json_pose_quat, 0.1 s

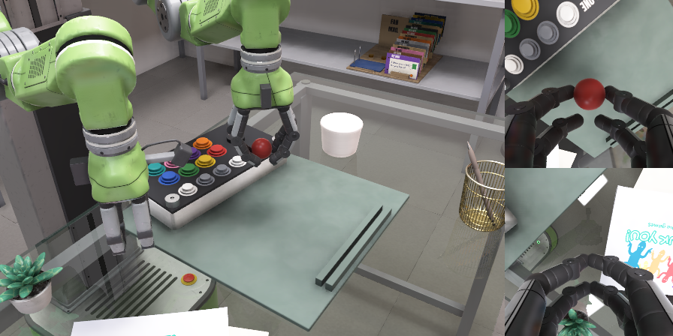R 458 -281 115, 0 0 -100, 73 -68 0, 0, tips 18 -5 147, 18 5 146, -18 7 146, -18 -4 146. L 509 -31 137, 1 -1 -100, 76 65 0, 29, tips 19 23 147, 18 -22 147, -18 -14 145, -18 15 144. Base. Camera 871 -600 551, -47 69 -55, 84 55 -2
{"right": {"position": [0.458, -0.281, 0.115], "rotation": [0.001, 0.917, 0.398, 0.002], "gripper": 0.000, "thumb": [0.018, -0.005, 0.147], "index": [0.018, 0.005, 0.146], "middle": [-0.018, 0.007, 0.146], "ring": [-0.018, -0.004, 0.146]}, "left": {"position": [0.509, -0.031, 0.137], "rotation": [0.007, 0.418, 0.908, -0.001], "gripper": 0.029, "thumb": [0.019, 0.023, 0.147], "index": [0.018, -0.022, 0.147], "middle": [-0.018, -0.014, 0.145], "ring": [-0.018, 0.015, 0.144]}, "base": [0.000, 0.000, 0.000]}

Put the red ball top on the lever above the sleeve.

{"right": {"position": [0.459, -0.281, 0.115], "rotation": [0.002, 0.917, 0.398, 0.002], "thumb": [0.018, 0.006, 0.142], "index": [0.018, -0.008, 0.140], "middle": [-0.018, -0.006, 0.140], "ring": [-0.018, 0.009, 0.140]}, "left": {"position": [0.483, -0.005, 0.138], "rotation": [-0.004, 0.220, 0.975, 0.000], "gripper": 0.014, "thumb": [0.019, 0.015, 0.145], "index": [0.018, -0.012, 0.144], "middle": [-0.018, -0.012, 0.144], "ring": [-0.018, 0.014, 0.144]}}
